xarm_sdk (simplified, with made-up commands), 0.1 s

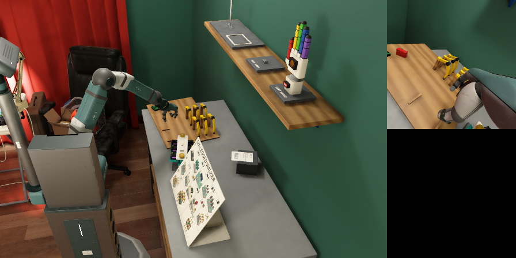R 479 -431 150, 16 8 -98, 48 -88 0, 34, tips 15 13 124, 15 81 126, 6 44 74. Base. Camera -1192 -439 1258, 81 -6 -58, -8 -100 0
arm.set_servo_cartesian([479.4, -431.1, 149.5, 179.7, -10.2, 29.0])
arm.set_gripper_position(301)
arm.move_thumb(14.7, 13.2, 124.4)
arm.move_index(15.1, 80.8, 125.6)
arm.move_middle(6.2, 43.6, 74.2)
base.move(0.0, 0.0, 0.0)

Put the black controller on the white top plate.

arm.set_servo_cartesian([479.7, -431.2, 149.3, 179.7, -10.0, 28.9])
arm.set_gripper_position(304)
arm.move_thumb(14.8, 13.4, 124.4)
arm.move_index(15.1, 80.5, 125.6)
arm.move_middle(6.2, 43.9, 73.7)
base.move(27.3, 1.4, 6.3)
